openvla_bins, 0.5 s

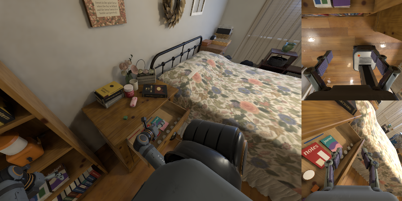R 55 155 702, 45 -23 86, 79 -35 -51, 59. L -504 439 508, 0 73 68, 66 -51 55, 106. Head -49 43. Camera 856, 0 -73 -68

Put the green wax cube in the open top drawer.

40 105 141 98 95 186 141 128 128 128 128 128 128 255 128 128
